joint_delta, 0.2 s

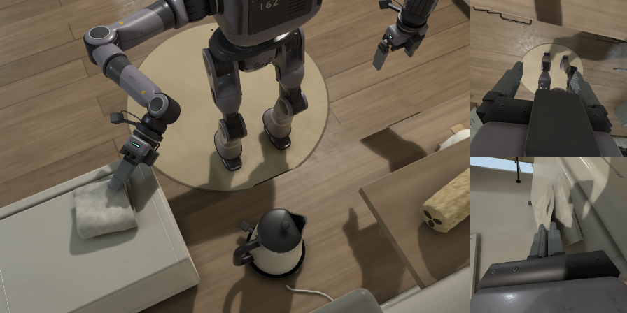R joints 124 74 -116 94 32 -82 -26, 510 -629 1202, 46 -81 -36, -41 16 -90, 7. L joints 122 34 -101 87 -64 98 -127, 458 184 1166, 0 0 -100, 0 -100 0, 94. Torso joints 414. Camera 979 -523 2121, -41 17 -90, 42 91 -2

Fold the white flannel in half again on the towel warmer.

R492507502513496491536498
